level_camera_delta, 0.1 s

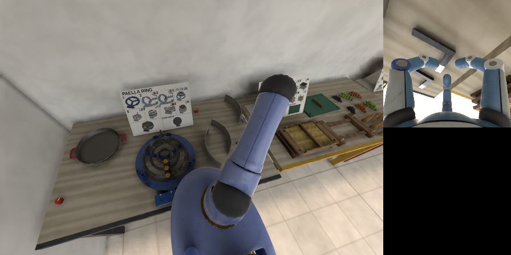R 380 772 466, 1 99 -11, 96 2 28, 34, tips 0 -25 132, 21 13 132, -21 12 132. Base. Camera 809, 0 81 59, 100 0 0

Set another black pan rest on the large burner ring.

R504505500501501497499t500500500i500500500m500500500 B500500500
